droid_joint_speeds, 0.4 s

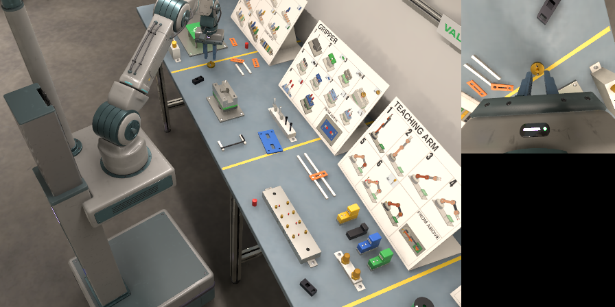R joints -24 53 13 70 -11 58 -7, 608 334 52, 0 1 -100, -71 71 0, 24. Torso joints 526. Base. Camera -222 -993 1160, 39 55 -74, 82 -58 0

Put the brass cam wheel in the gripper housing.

[0.00, 0.04, -0.01, 0.00, 0.00, -0.03, 0.00, 0.78, 0.000, 0.000, 0.000, 0.000]
